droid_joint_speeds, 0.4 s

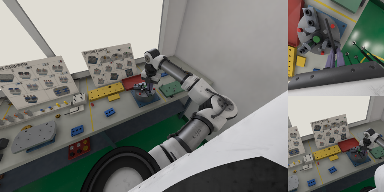R joints 86 91 -80 104 93 -100 72, 649 -277 1002, 0 0 -100, -80 -60 0, 7. Torso joints 670. Base. Head -26 49. Camera 241 -34 1459, 59 -29 -75, -44 -90 0

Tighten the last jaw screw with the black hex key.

[0.00, 0.02, 0.00, 0.00, 0.02, 0.01, -1.85, 1.00, -0.003, 0.000, 0.000, 0.000, 0.00, 0.00]
